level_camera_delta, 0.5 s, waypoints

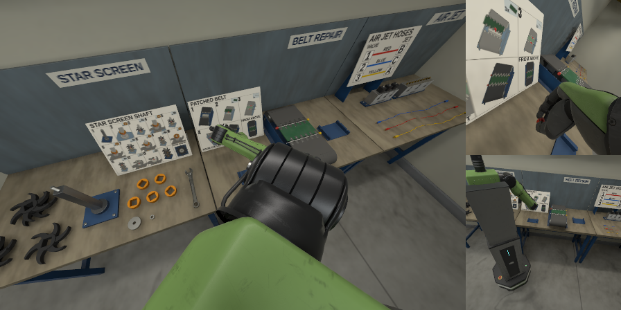R 33 681 509, 5 100 3, 81 -5 58, 4, tips 16 35 124, 23 55 125, 5 54 125, -10 43 56. Base. Head -56 56. Camera 788, 0 83 56, 100 0 0

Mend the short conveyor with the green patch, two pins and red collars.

R521501500486480485496t500520493i498489496m500490495r500499501 B500500500
